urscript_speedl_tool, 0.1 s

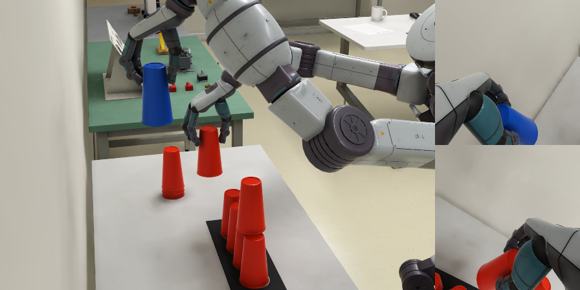R -38 671 1628, -1 100 0, -99 -1 -16, 51, tips 22 19 153, 30 90 154, 6 90 155. L -150 406 1367, 0 100 0, 98 0 -21, 51, tips 21 -20 153, 30 -91 154, 6 -91 154. Base. Camera 964, -1 39 92, 100 2 0

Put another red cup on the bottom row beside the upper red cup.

speedl(in_tool([0.219, -0.074, 0.019, -0.03, -0.01, -0.26]), a=5) # right
rq_move(178) # right
set_thumb([0.012, 0.001, 0.000]) # right
set_index([0.000, 0.000, 0.000]) # right
set_middle([0.000, 0.000, 0.000]) # right
speedl(in_tool([0.000, 0.000, 0.000, 0.00, 0.00, 0.00]), a=5) # left
rq_move(178) # left
set_thumb([0.000, 0.000, 0.000]) # left
set_index([0.000, 0.000, 0.000]) # left
set_middle([0.000, 0.000, 0.000]) # left
set_base([0.000, 0.000, 0.00])
